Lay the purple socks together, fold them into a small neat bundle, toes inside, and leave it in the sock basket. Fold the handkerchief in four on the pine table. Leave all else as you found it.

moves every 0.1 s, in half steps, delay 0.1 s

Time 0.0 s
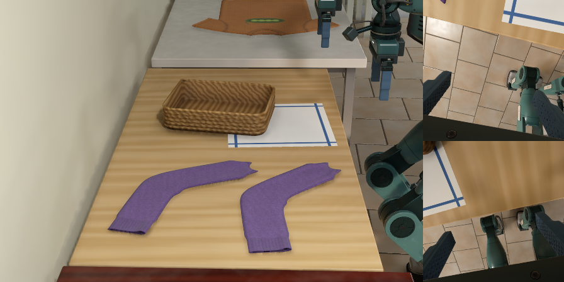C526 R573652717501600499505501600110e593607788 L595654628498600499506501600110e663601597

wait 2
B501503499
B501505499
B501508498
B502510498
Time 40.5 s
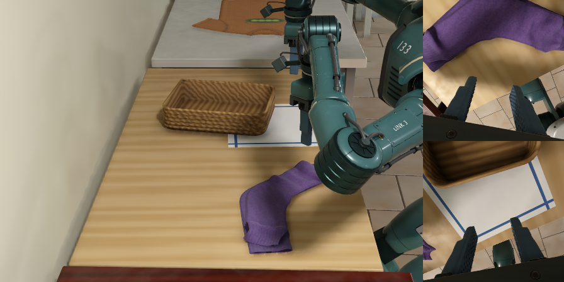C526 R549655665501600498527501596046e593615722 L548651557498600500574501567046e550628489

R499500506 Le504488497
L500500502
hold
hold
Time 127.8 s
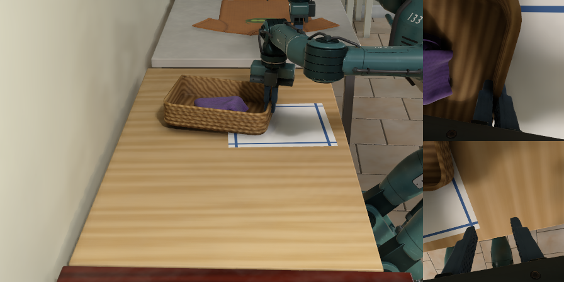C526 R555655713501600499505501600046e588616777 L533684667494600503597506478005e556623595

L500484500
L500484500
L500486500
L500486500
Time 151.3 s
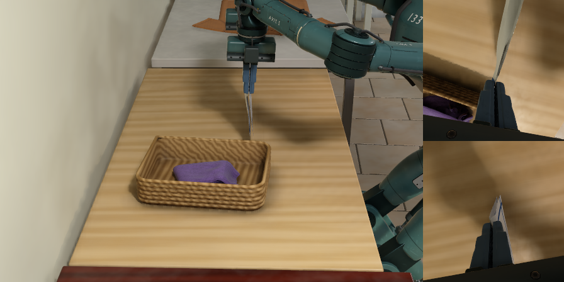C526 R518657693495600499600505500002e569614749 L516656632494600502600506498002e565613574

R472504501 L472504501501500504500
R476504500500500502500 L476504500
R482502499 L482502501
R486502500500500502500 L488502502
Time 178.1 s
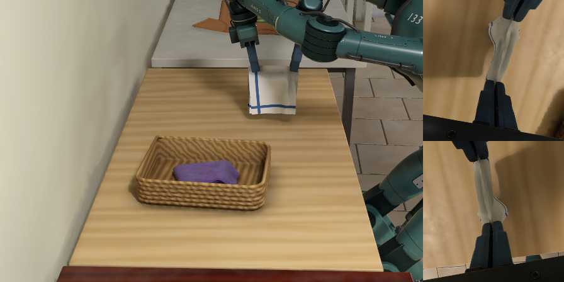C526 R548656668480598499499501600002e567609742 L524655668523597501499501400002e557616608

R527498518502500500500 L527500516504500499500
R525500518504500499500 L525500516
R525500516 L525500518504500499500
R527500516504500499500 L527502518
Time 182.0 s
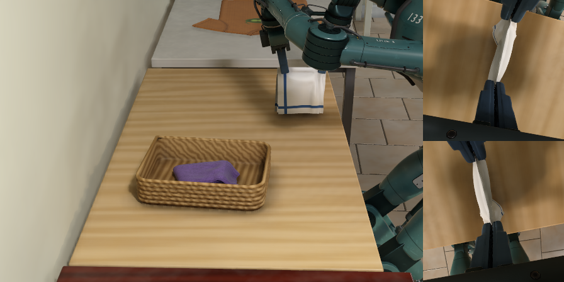C526 R567661677481597511499488599002e569607745 L543660677523596514500514401002e556618600

R499514482508500501500 L501514482508500499500
R501514480508500501500 L501512482508500499500
R501514480508500501500 L501512482508500501500
R501514480508500501500e493494463 L501514480508500501500
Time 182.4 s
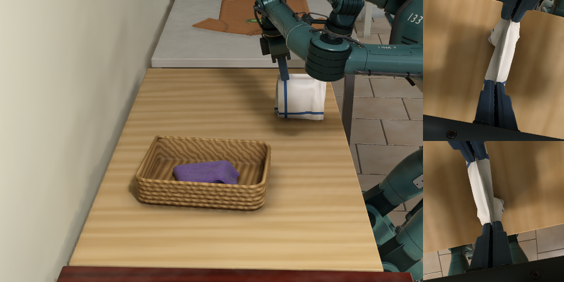C526 R567664673480596518499482598002e567607737 L543663673523595520500520402002e557622593

R501512482508500501500 L499514480508500501500
R501512482508500501500 L499514482508500501500
R501514482506500499500e498496466 L501514482508500499500
R499516482506500499500e500490467 L501514482506500499500
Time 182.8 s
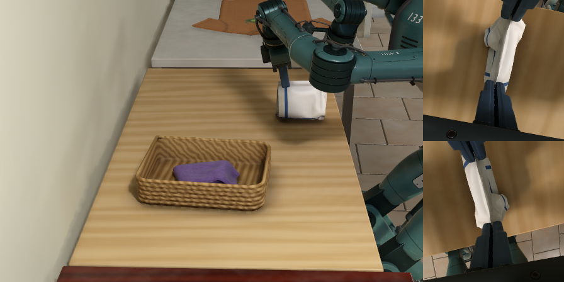C526 R567667669480595523500476597002e565607729 L543666669522594526500526404002e558625586

R499516482506500501500e502488465 L501516482506500499500
R501516482506500501500e502490465 L501516484506500501500
R501516482506500499500e500496467 L499514484506500501500
R499516484506498499500 L499516482506500501500
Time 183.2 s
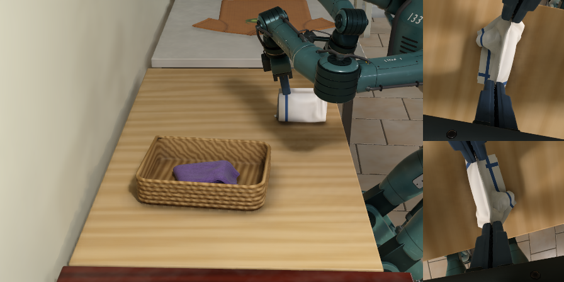C526 R567671665480594528500471596002e566605721 L543670665522593530500531405002e560629580

R499516484506498501500 L499516482506500499500
R499516482506500501500 L499516482506500499500
R501516482506500501500 L499516484508500501500
R501516484506500499500 L499516484508500501500
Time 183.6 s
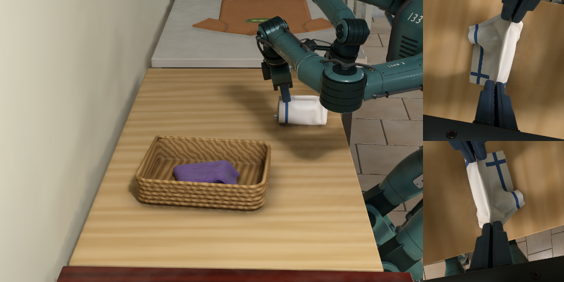C526 R567674661480592532499467594002e565606715 L543673661522591534500535406002e562632574

R499516484506500499500 L501516484506500499500
R499516484506500501500 L501516484506500499500
R501516482506500501500 L501516484506500501500
R501516484506500501500 L501518482506500501500
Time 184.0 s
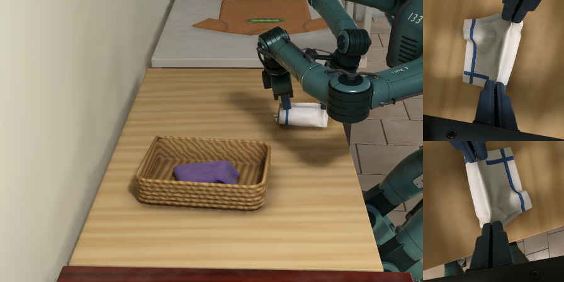C526 R567678657480591537499462593002e566608708 L543677657522589539500540408002e565635569

R499516484506500499500 L499518484506500501500
R499516484506500499500 L499518484506500499500
R501518484508500501500 L499516484508500499500
R501518484508500501500 L501516484508500501500
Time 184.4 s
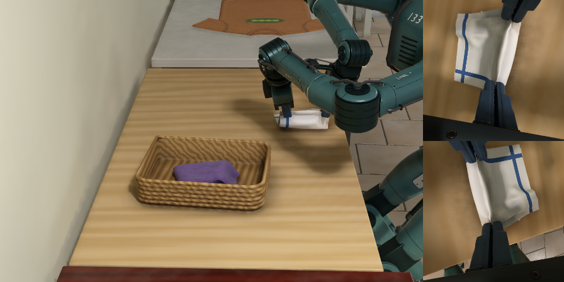C526 R567681654480589541499458591002e566611701 L543680653522587543500544410002e568638564

R499516482506500501500 L501516484506500501500
R499516482506500501500 L499516484506500501500
R501516484506500499500 L499516482506500499500
R501514484506500499500 L501514482506500499500
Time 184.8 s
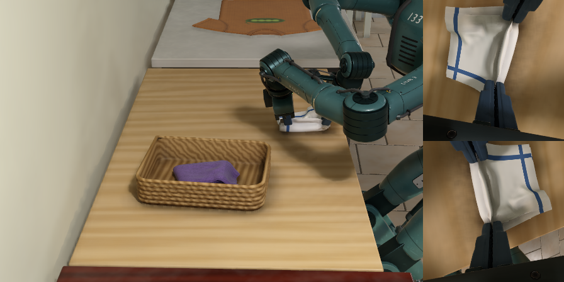C526 R567685650480586546500453588002e568613694 L543684650522585548499549413002e572641560

R499512482504500501500e504526477 L499514484506500499500
R501512482504500501500e500542486 L499512484506500501500
R502512486504498499500e496558490 L499510484e512500486
R500508488e493568495 L500508486502500500500e508494488
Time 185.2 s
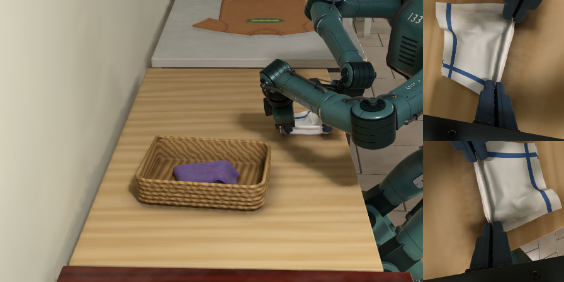C526 R567688646480585549500450586002e569620690 L543687646522583551500553415002e575643556

R499506492502500500500e498562498 L499506492502500500500e507500493
R499506496e500548500 L499504494
Re500524500 L501502494502500500500
R500502498
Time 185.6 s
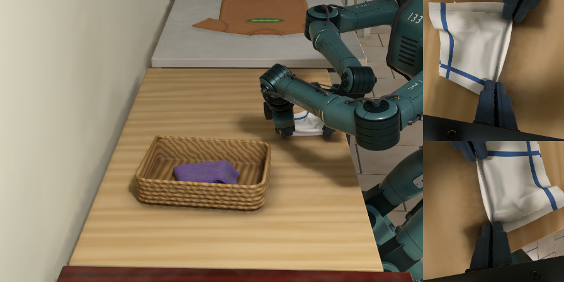C526 R567689644480584550499449586002e568632689 L543688644522582552500554416002e577643555

L500500500
hold
hold
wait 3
R500498502500500500514 L500498502500500500514
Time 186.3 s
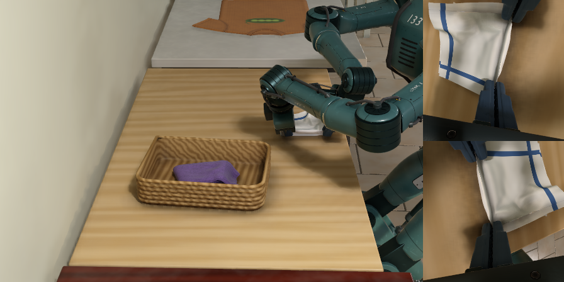C526 R567689644480584550499449586002e568633689 L543688644522582553500554416002e577644554

R500496502502500500513 L501496504500500500513
R501496504 L501496506
R501496504e498484502 L501496506
R498498502498500500500e500478500 L501498504498500500500
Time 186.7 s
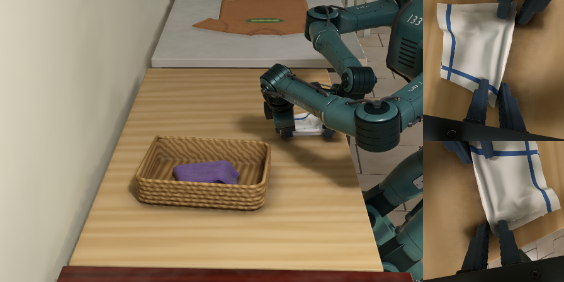C526 R567689645480584551499448585015e568633689 L543688644522582553500554416015e577644555

R500500498e500480502 L500500500
R501500496494500501500e500482500 L499500494494500499500
R503500491490500502500e499482504 L500500490492500499500
R502500487488500500500e499484504 L500500488488500500500
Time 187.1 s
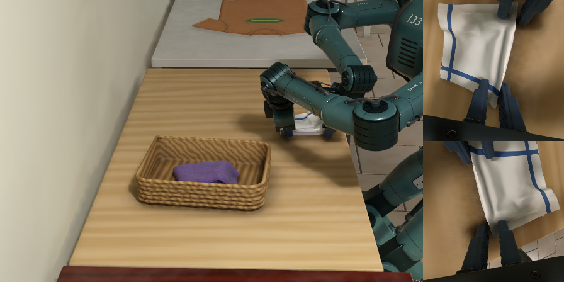C526 R567688645480585549499450586015e568628689 L543687644522583551500552415015e576643555

R501500484486500498500e497486509 L500502486484500501500
R501498484484500499500 L500502486482500501500
R501498484482500501500 L502500486482500499500
R499498484482500501500 L501498484482500499500
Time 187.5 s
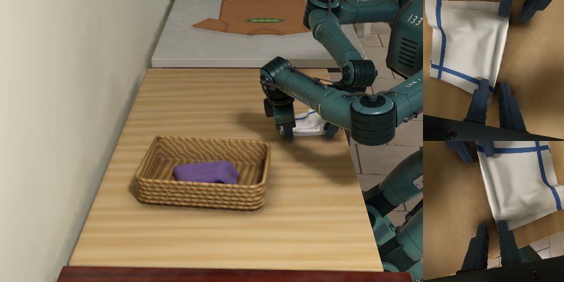C526 R568688641480590540499459591015e567625691 L543688642522588541500542409015e574641556

R499498484482500499500 L501498482482500499500
R499496482482500499500 L501498482482500501500
R501496482482500499500 L499496484482500501500
R499494484482500499500 L500494486482502499500
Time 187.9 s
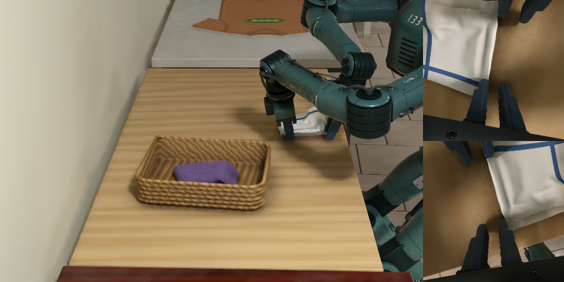C526 R568688638480594527499472596015e566625695 L543687638522593529500529404015e573638558

R500492488482500501500 L500492488482500499500
R501488492484500501500 L501488492484500501500
R499484496486500500500 L497484494486500500500
R500478498488500500500 L493478497487500498500
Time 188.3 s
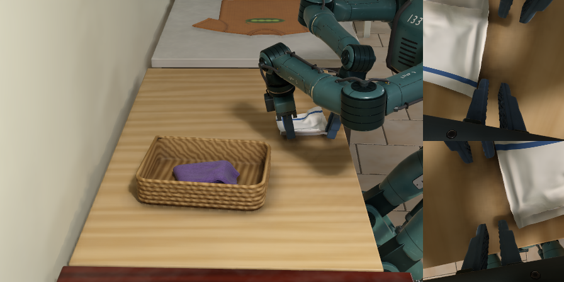C526 R568686635480597514499485599015e565625699 L543685635522596516500517401015e570635561

R498474500490500500500 L492472501488500500500
R500468502490500500500 L490468504488500500500
R501466504490500500500 L489466504490500500500
R501470504490500500500 L490470504492500499500
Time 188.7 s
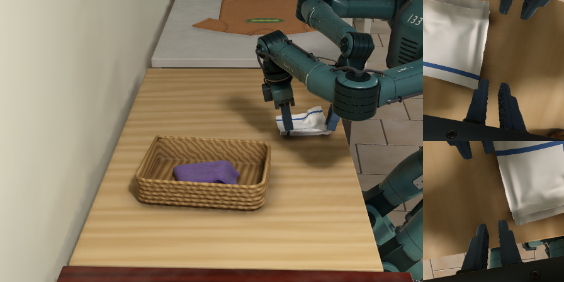C526 R568680635480598506499494600015e564623704 L542680635523597507500507400015e567631566

R501476504492500499500 L492474503492500501500
R501484504 L494484503e493482516
R498490502498500500500 L496490503498500500500
hold
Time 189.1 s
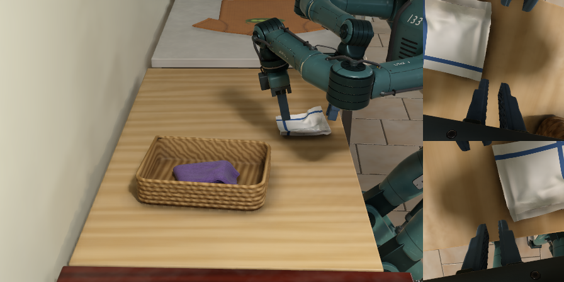C526 R568675636480598500499500600015e563622708 L540674636522597502500502400015e565628569

hold
hold
R500502502500500500504 L498502500
R501502504500500498505 L498500498500498500504
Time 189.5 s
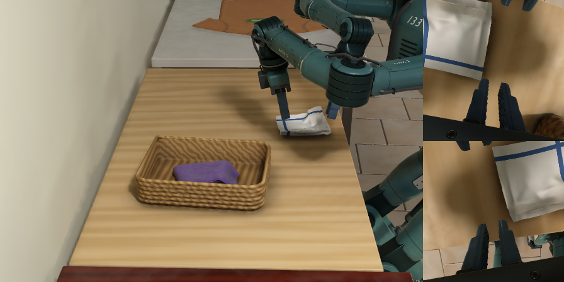C526 R568674636480598499499500600015e563622708 L540674636522597501500502400015e565627570

R499500508 L495498495500494500500
R498500511500500498507 L492496491498492502500
R499500516502498498500 L490496488498488502500
R498500521501496496510 L489496486498484502500
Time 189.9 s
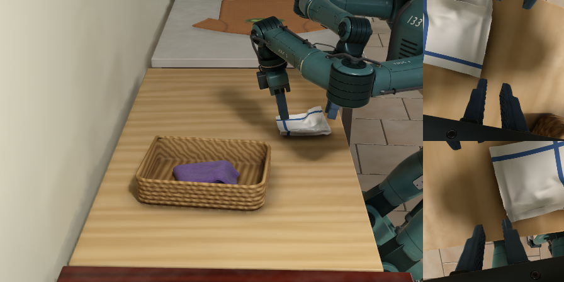C526 R567675637481598499499501600027e563622710 L539673635522598502503501400019e565627569

R496502525499496494500 L485494482499480504500
R497502529499498494512 L482494479499478506504
R497502531501498494500 L482494477499474506500
R497502529501496494514 L484492476499472504503
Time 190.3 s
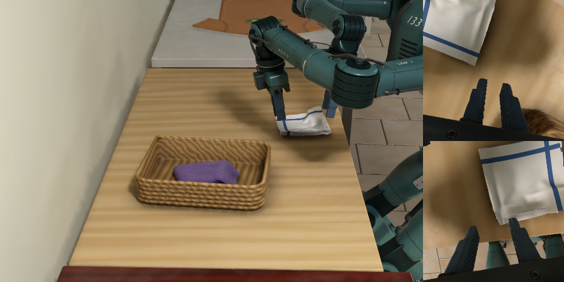C526 R567675643485599499496501600046e562623716 L535672631518598504518500402023e567626566

R497504529501496494500 L484492478499472504500
R499504529501496492514 L486494480497474507500
R498504525501496492500 L491496481497474507500
R498502523501496494514 L491498483497472505506
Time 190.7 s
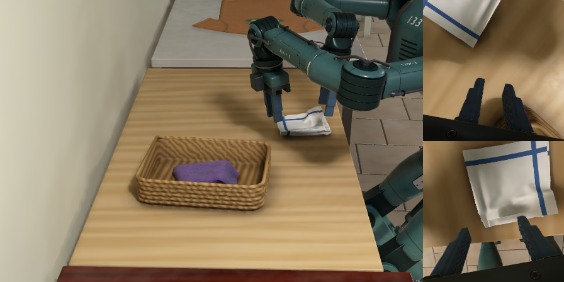C526 R566676649490599499493501600069e562624723 L532671626513599506538500407026e569626562

R499504520501496494500 L494498487499472504500e508492488
R501504518499496494507 L496500490499472504504e508492488
R500506514499496494500 L499500492496472503500e508492490
R498510514501496494500 L499502492496470503504
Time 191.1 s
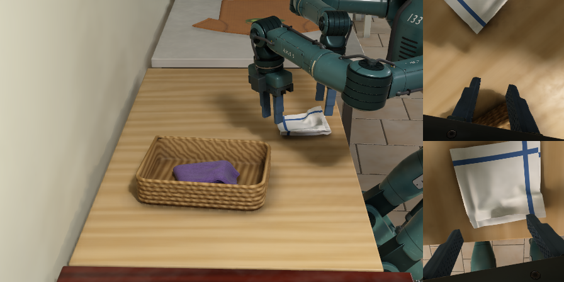C526 R566676654495600498490501600086e562625728 L531670623508599507557501418036e571624560

R498512514501496496500 L499498492498468502500
R500514512501498496500 L499498492498470500504
R500520510501498496500 L501500492498470500500
R499522508499496496500 L501500492496470503505
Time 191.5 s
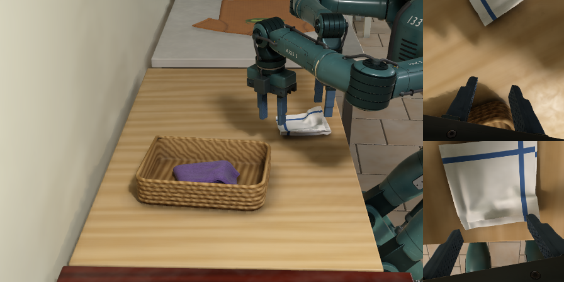C526 R566679657499600499488501599086e562628731 L530670621506600506574500433044e572624558

R501522506499496496500 L501500494496470503500
R501520504 L503500495498470500504
R500518502 L503500493498468500500
R500516500502504500500 L503500493498468500504
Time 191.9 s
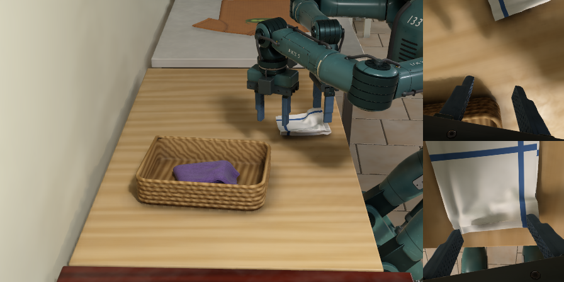C526 R566684658501600499486501599086e562631732 L531670619503600505588500452053e573624557

R502514500502508500500 L505500495498470500500
R502514500500508500500 L507500495496470503504
R504514501500506500500 L508500497496472503500
R504514501500506500500 L508500497498474500500
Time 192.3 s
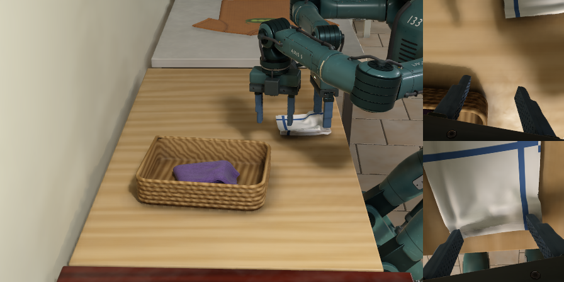C526 R566687658501600499490501599086e562633732 L532670618501600504597500474061e575624556

R502512500500506500500 L506500497498476500500e504490497
R502508500500506500500 L506500499498480500504
R502506500 L506500499498486500500
R502504500500502500500 L506500499500490500500
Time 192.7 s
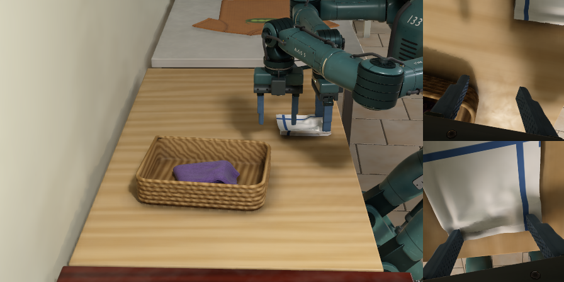C526 R567689658501600499495501600086e562634732 L534670617499600502600501492065e575622555

R502502500 L504500499500492500500
R502502500
hold
hold
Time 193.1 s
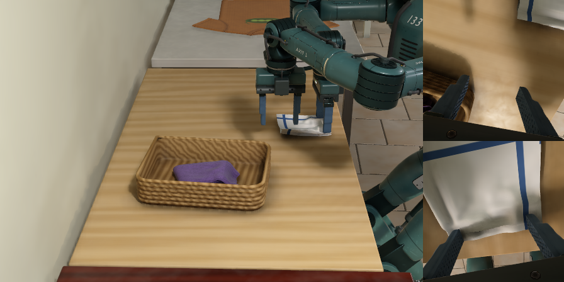C526 R567690658501600499496501600086e562635732 L534670617499600502600501498065e576622555

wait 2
R500504500
R500508500
R500508500
R500508500
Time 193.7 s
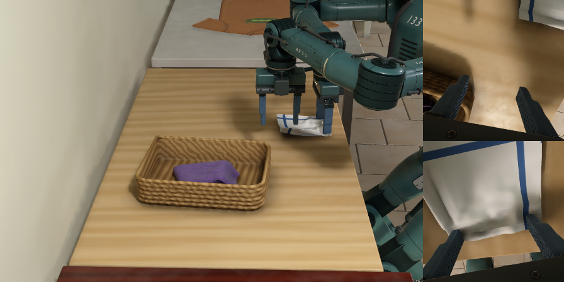C526 R567691658501600499495501600086e562635732 L534670617499600502600501498065e575622555

R500508500
R500510500500502500500
L500500500
hold
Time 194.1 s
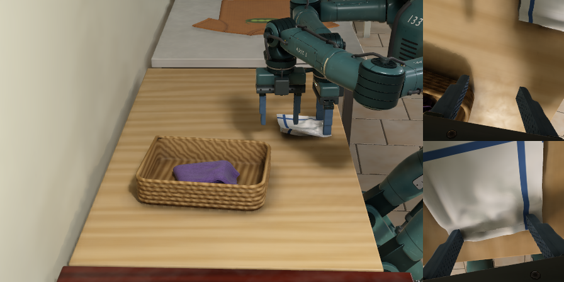C526 R567692658501600499496501600086e562635732 L535670617499600502600501498065e575622555

hold
hold
R500508502
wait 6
R500502500
R500504500
R500500500
R500494500
R500486500
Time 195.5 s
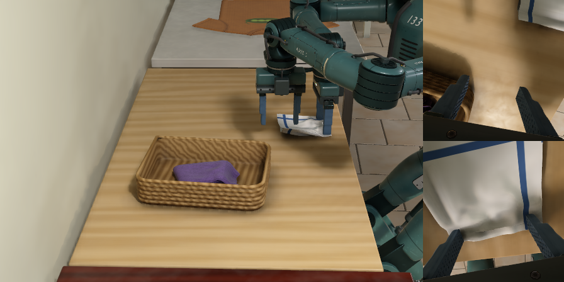C526 R567691658501600499496501600086e562635732 L535670617499600502600501498065e575622555

R500478500
R500472500
R500470500500498498500
R500470500
